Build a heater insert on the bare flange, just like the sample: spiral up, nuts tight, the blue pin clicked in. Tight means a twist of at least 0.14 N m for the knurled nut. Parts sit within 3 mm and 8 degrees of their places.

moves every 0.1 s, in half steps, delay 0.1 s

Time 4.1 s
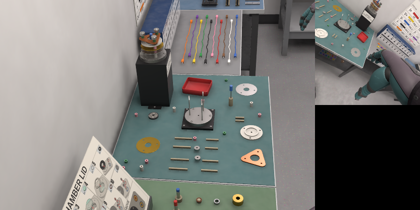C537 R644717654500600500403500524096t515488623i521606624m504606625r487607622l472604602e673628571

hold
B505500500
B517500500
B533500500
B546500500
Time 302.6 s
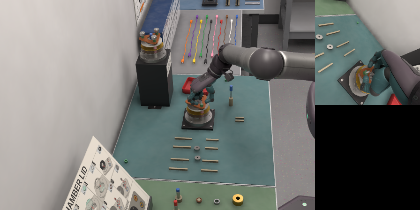C537 R523769609499600500401499484013t518527606i518567608m507544574r490540566l479540559e568682540

R503492503
R503484503
R501468503
R498458499e511482493
R484456490e514484486
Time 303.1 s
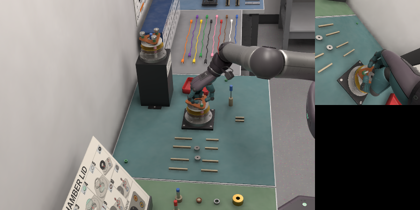C537 R523766610499600500401499484013t518527606i518567608m507544574r490540566l479540559e569680539

R471464479e516490480
R449476464500502500500e513500475
R432488452e513510471
R420498445500502500500e508518471
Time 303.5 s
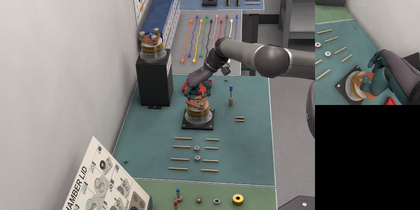C537 R516760605499600500401499484013t518527606i518567608m507544574r490540566l479540559e571679535

R415504441500502500500e505522474
R413504441e500524477
R412504438499502502500e499526480
R413508441499504502500e495530485
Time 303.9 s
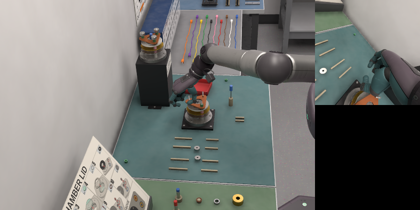C537 R501760595500600500401500485013t518527606i518567608m507544574r490540566l479540559e572683531

R412514443e491536490
R413522447e484540496
R412530449e480546503
R415536454499502502500e478550509
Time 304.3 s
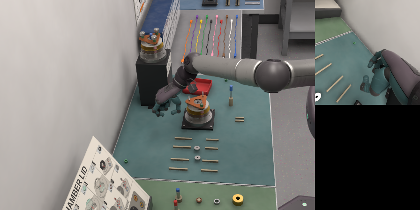C537 R485764584500600500401500487013t518527606i518567608m507544574r490540566l479540559e569690530

R416540455e476556513
R417542453
R415542452
R415542452
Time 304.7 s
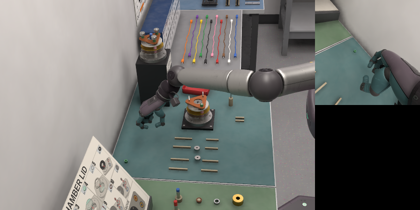C537 R469771575500600500401500487013t518527606i518567608m507544574r490540566l479540559e565699533

R417542453499502502500
R418544455
R424544457e473574552
R438544467
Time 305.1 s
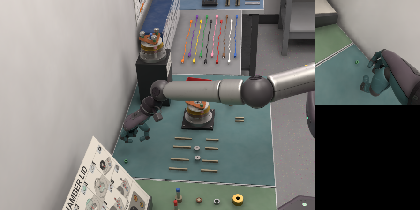C537 R454779567500600500401500488013t518527606i518567608m507544574r490540566l479540559e560710541

R454546475
R475542487
R489540494
R499528497
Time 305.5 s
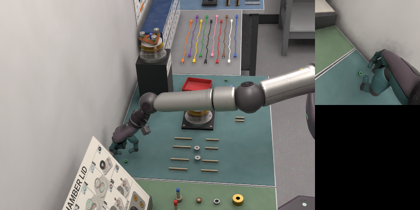C537 R446787562500600500401500488013t518527606i518567608m507544574r490540566l479540559e557719548

R502516501
R503506503
hold
hold
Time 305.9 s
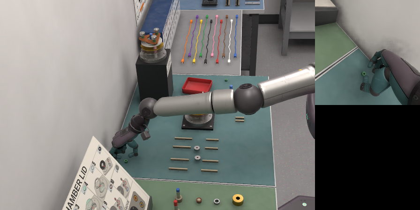C537 R446790562499600499401499488013t518527606i518567608m507544574r490540566l479540559e557720548

hold
hold
hold
R506496502
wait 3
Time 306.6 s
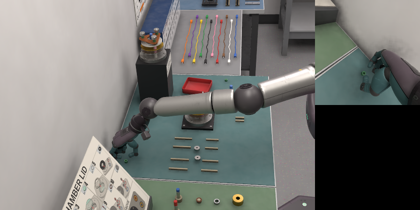C537 R446790562499600499401499488013t518527606i518567608m507544574r490540566l479540559e557720548

R501502503
R501508503
R503516503
R503520503
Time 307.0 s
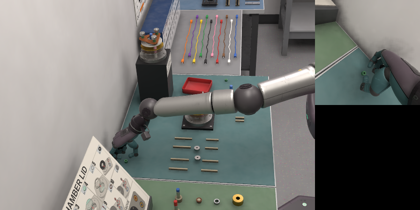C537 R446792562499600499401499488013t518527606i518567608m507544574r490540566l479540559e557721548

R503518503
R503514503
R504508501
hold
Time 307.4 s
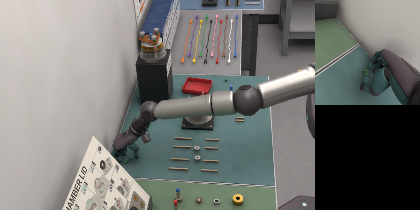C537 R446795562499600499401499488013t518527606i518567608m507544574r490540566l479540559e557723549

hold
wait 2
R502500501
hold
R504502501
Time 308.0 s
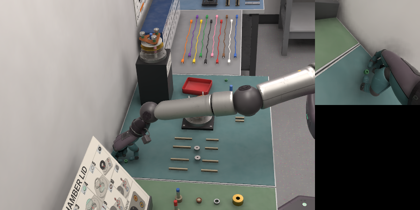C537 R446795562499600499401499488013t518527606i518567608m507544574r490540566l479540559e557723550

hold
R504502501
R502502501
R504502501
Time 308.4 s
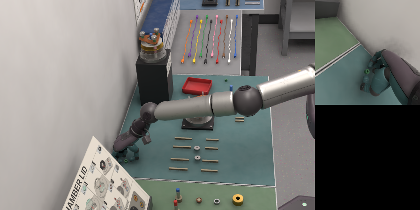C537 R446796562499600499401499488013t518527606i518567608m507544574r490540566l479540559e557723550

R504502501
R504502501
hold
R503502503
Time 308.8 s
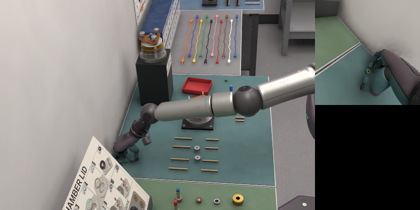C537 R446797562499600499401499488013t518527606i518567607m507544574r490540566l479540559e557724550

hold
R504504501
R504498501
hold
hold
Ri499500500
hold
hold
Rt500505500i500495500
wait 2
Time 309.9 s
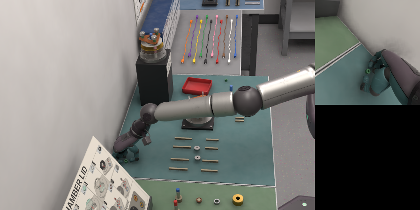C537 R446797562499600499401499488010t518529606i518564607m507544574r490540566l479540559e557724550

Rt500502500i501496500
R502500501i501496500
Rt500502500i501496500
Rt500503500i500496500
